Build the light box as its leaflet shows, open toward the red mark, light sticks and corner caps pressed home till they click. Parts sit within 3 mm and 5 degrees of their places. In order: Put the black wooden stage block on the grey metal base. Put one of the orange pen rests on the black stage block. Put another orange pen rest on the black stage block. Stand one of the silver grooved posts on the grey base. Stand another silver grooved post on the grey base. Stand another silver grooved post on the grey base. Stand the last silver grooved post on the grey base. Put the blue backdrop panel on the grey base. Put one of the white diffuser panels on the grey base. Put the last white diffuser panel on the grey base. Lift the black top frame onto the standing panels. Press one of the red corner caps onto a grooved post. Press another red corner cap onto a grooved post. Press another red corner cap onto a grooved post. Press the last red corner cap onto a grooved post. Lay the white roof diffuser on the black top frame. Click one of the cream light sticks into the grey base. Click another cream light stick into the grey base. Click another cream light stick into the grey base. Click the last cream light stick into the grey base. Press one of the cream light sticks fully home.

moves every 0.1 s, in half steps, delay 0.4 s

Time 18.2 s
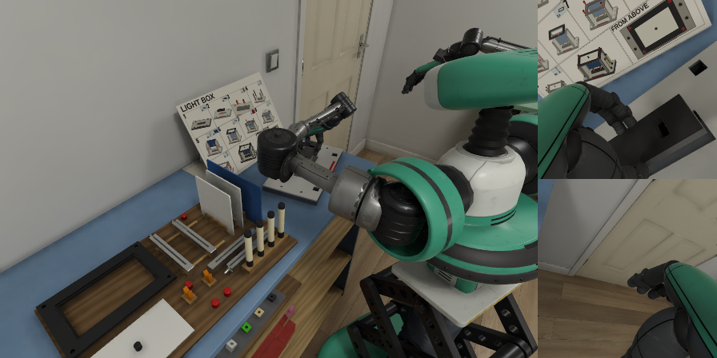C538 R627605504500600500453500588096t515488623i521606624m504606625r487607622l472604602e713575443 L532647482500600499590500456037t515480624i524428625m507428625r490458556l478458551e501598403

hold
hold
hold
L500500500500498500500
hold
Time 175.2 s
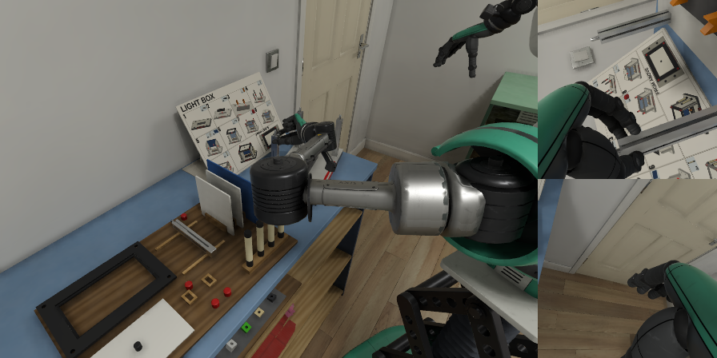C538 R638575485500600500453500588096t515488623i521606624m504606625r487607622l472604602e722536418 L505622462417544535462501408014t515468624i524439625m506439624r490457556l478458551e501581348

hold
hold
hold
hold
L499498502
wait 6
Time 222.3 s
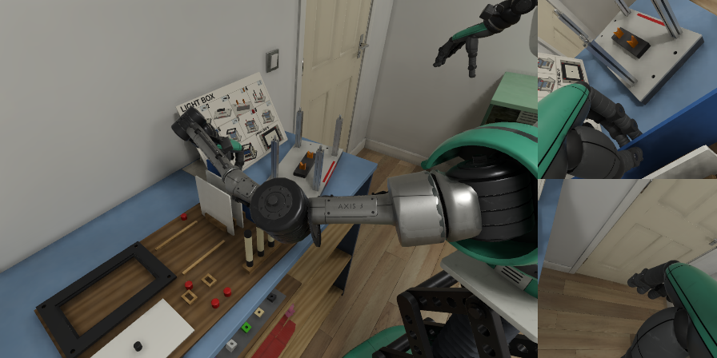C538 R638575485500600500453500588096t515488623i521606624m504606625r487607622l472604602e722536418 L471630427500600500435500424000t515462624i524447625m506447625r490460566l478461559e503591346

L500488500r500500497l500500498
L500480500i495515492l500500498
L500474500r500499497l500499498
L502470501
L502468501500502500500
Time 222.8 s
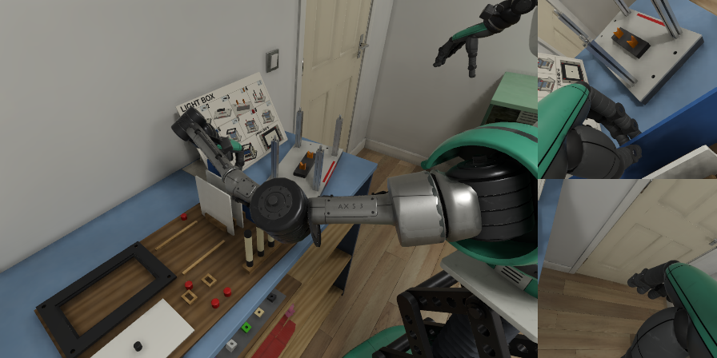C538 R638575485500600500453500588096t515488623i521606624m504606625r487607622l472604602e722536418 L471630427500600500435500424000t516460624i525448625m507447625r490460561l479460555e503591346

L502470499r500499499l500499499
L502476501
L500482500
Lr499499499
hold
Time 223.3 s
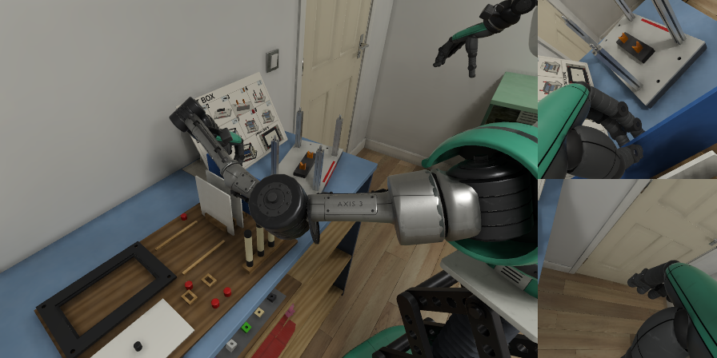C538 R638575485500600500453500588096t515488623i521606624m504606625r487607622l472604602e722536418 L471624427500600500435500424000t517461624i528449624m507448625r490459557l479459552e502589346

L500498500
hold
hold
Lt505464479i492515492r500499499
hold
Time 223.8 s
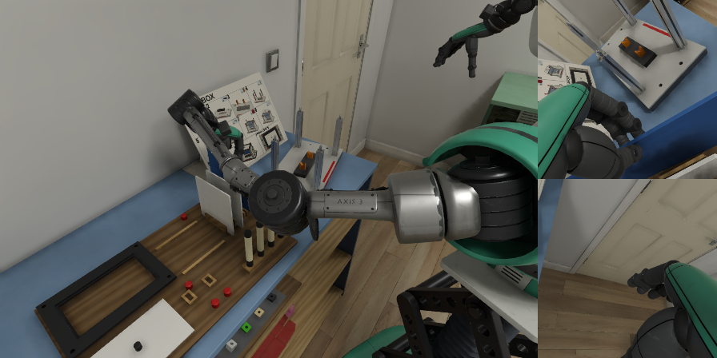C538 R638575485500600500453500588096t515488623i521606624m504606625r487607622l472604602e722536418 L471620427500600500434500425000t516461624i528449624m507448625r490458556l478458551e502588347

hold
Lt505466481i497518491m498517490
hold
hold
Lt503472486i497515493m498513492
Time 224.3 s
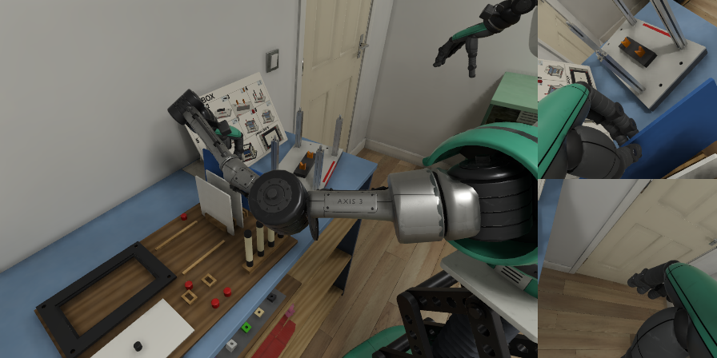C538 R638575485500600500453500588096t515488623i521606624m504606625r487607622l472604602e722536418 L471620427500600500434500425000t516459623i522446625m506448625r490457556l478458551e502587347

Lt502476490i498513495m499511494
Lt501480491i499511495m498509495
Lt499482492m497507496
Lt499483493i498510496m497507496
Lt499484494i498509497
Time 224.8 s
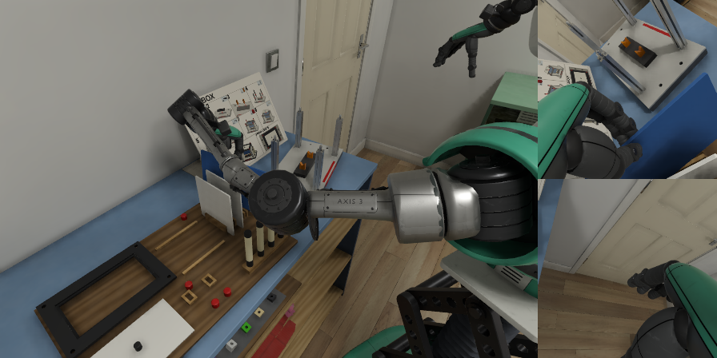C538 R638575485500600500453500588096t515488623i521606624m504606625r487607622l472604602e722536418 L471620427500600500434500425000t518460623i522446625m509448624r490457556l478458551e502587347

Lt499486495i498508497m499507496
Lm499507497
Li499507497m499506497
Lt499486495
hold
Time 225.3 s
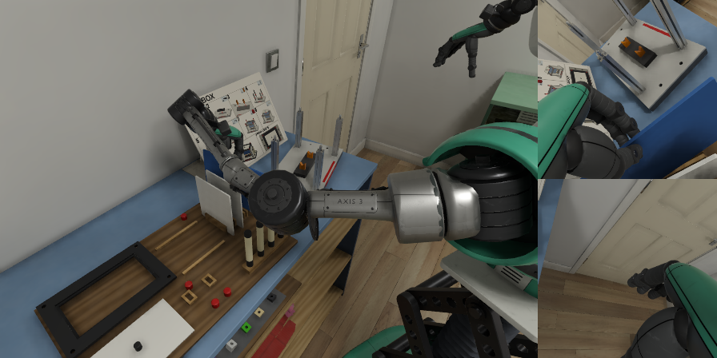C538 R638575485500600500453500588096t515488623i521606624m504606625r487607622l472604602e722536418 L471620427500600500434500425000t517461624i523446625m507448625r490457556l478458551e502587347

hold
Li498506498
Lt499487495
hold
hold
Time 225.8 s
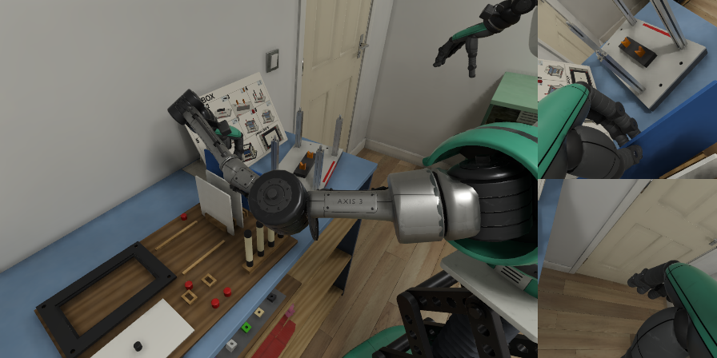C538 R638575485500600500453500588096t515488623i521606624m504606625r487607622l472604602e722536418 L471620427500600500434500425000t516461624i524447625m506447625r490457556l478458551e502587347

hold
hold
hold
hold
hold
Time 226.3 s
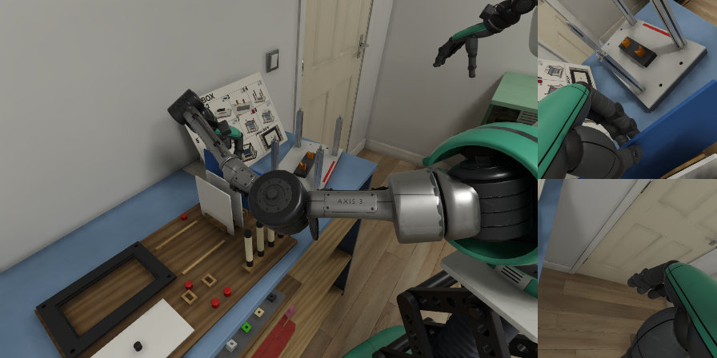C538 R638575485500600500453500588096t515488623i521606624m504606625r487607622l472604602e722536418 L471620427500600500434500425000t516461624i523446625m506447625r490457556l478458551e502587347

hold
L500496500
L502486501
L504476501
L505460505
L506448508
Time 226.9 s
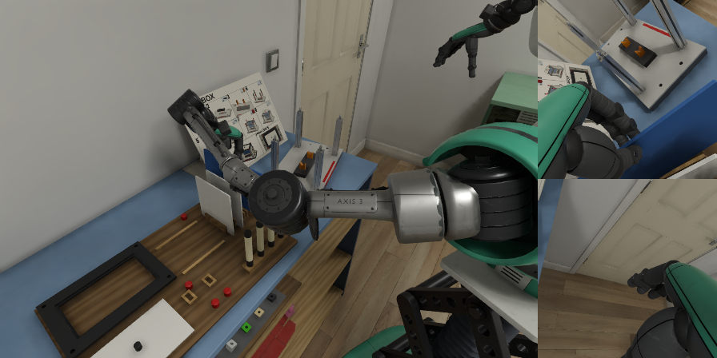C538 R638575485500600500453500588096t515488623i521606624m504606625r487607622l472604602e722536418 L471620427500600500434500425000t516461624i523446625m506447625r490457556l478458551e502587347

L510438509
L511434512
L513430514500498500500
L514428516500496500500
L517430520500490500500
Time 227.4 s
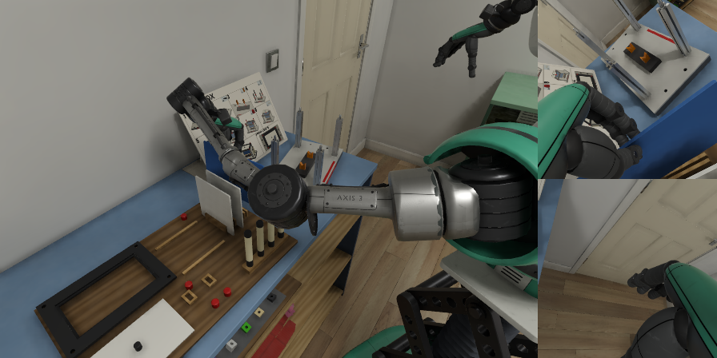C538 R638575485500600500453500588096t515488623i521606624m504606625r487607622l472604602e722536418 L472612428500600500434500425000t516461624i523446625m506447625r490457556l478458551e502585349

L521434523500486500500
L523438527502482501500t498487496
L527440530502480501500
L527450529500480500500e502480507
L523462527500478500500
